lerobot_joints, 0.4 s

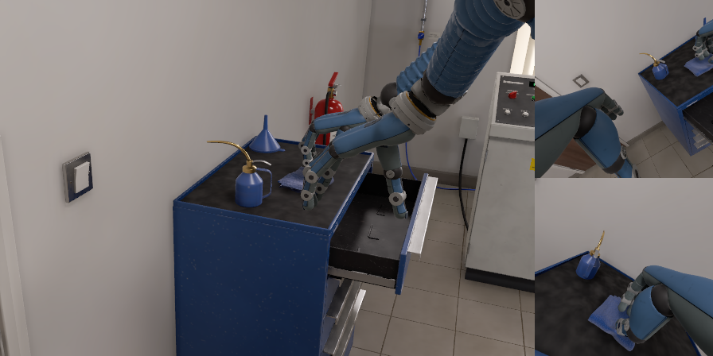R joints 137 36 -6 91 -54 8 21, 794 -590 213, 21 0 -98, 98 -5 21, 19, tips 27 54 197, 37 98 199, 7 100 199, -22 101 194. L joints 137 2 58 108 90 57 -77, 592 -100 339, 0 0 -100, -100 0 0, 154, tips 26 17 196, 37 -167 198, 7 -168 200, -22 -169 194. Torso joints 334. Camera 411 1042 840, 30 -88 -37, -94 -33 4
{"right_j1.pos": 136.8, "right_j2.pos": 35.5, "right_j3.pos": -6.4, "right_j4.pos": 91.4, "right_j5.pos": -54.1, "right_j6.pos": 7.7, "right_j7.pos": 20.5, "right_grip.pos": 13, "right_thumb_x.pos": 26.9, "right_thumb_y.pos": 53.8, "right_thumb_z.pos": 196.7, "right_index_x.pos": 37.1, "right_index_y.pos": 97.9, "right_index_z.pos": 198.7, "right_middle_x.pos": 7.0, "right_middle_y.pos": 100.2, "right_middle_z.pos": 198.9, "right_ring_x.pos": -21.9, "right_ring_y.pos": 100.8, "right_ring_z.pos": 193.8, "left_j1.pos": 136.9, "left_j2.pos": 2.5, "left_j3.pos": 58.3, "left_j4.pos": 108.0, "left_j5.pos": 89.9, "left_j6.pos": 57.4, "left_j7.pos": -77.1, "left_grip.pos": 100, "left_thumb_x.pos": 26.4, "left_thumb_y.pos": 17.3, "left_thumb_z.pos": 196.4, "left_index_x.pos": 37.1, "left_index_y.pos": -167.1, "left_index_z.pos": 198.5, "left_middle_x.pos": 7.1, "left_middle_y.pos": -167.7, "left_middle_z.pos": 199.6, "left_ring_x.pos": -22.1, "left_ring_y.pos": -168.6, "left_ring_z.pos": 193.7, "t1.pos": 333.5}

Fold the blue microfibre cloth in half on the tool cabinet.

{"right_j1.pos": 127.9, "right_j2.pos": 37.4, "right_j3.pos": 9.1, "right_j4.pos": 75.2, "right_j5.pos": -52.6, "right_j6.pos": -16.0, "right_j7.pos": 20.4, "right_grip.pos": 11, "right_thumb_x.pos": 26.3, "right_thumb_y.pos": 52.7, "right_thumb_z.pos": 196.7, "right_index_x.pos": 37.0, "right_index_y.pos": 99.0, "right_index_z.pos": 199.1, "right_middle_x.pos": 7.0, "right_middle_y.pos": 100.0, "right_middle_z.pos": 198.9, "right_ring_x.pos": -21.9, "right_ring_y.pos": 100.7, "right_ring_z.pos": 193.8, "left_j1.pos": 136.9, "left_j2.pos": 2.5, "left_j3.pos": 58.4, "left_j4.pos": 108.0, "left_j5.pos": 90.0, "left_j6.pos": 57.4, "left_j7.pos": -77.2, "left_grip.pos": 100, "left_thumb_x.pos": 26.4, "left_thumb_y.pos": 17.3, "left_thumb_z.pos": 196.4, "left_index_x.pos": 37.1, "left_index_y.pos": -167.1, "left_index_z.pos": 198.5, "left_middle_x.pos": 7.1, "left_middle_y.pos": -167.7, "left_middle_z.pos": 199.6, "left_ring_x.pos": -22.1, "left_ring_y.pos": -168.6, "left_ring_z.pos": 193.7, "t1.pos": 333.5}
